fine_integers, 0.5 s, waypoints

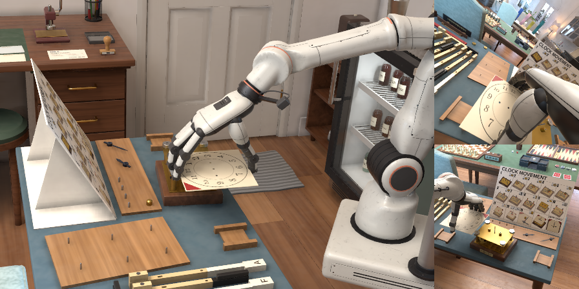R 463 250 130, -2 4 -100, 84 55 1, 136, tips 22 -28 168, 30 158 171, 6 157 174, -18 158 168, -39 146 147. Base. Camera 71 1614 913, 25 -86 -45, -95 -31 7
46340,25021,13013,-14797,-27311,-465,13630,2185,-2824,16792,3009,15839,17112,572,15662,17416,-1772,15807,16771,-3920,14560,14656,0,0,0

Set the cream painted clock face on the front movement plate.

56009,17083,14161,-15462,-27002,-473,13630,1998,-2109,16996,2998,14914,17438,582,14948,17531,-1772,15685,16825,-3989,14834,14467,-4,-1,0
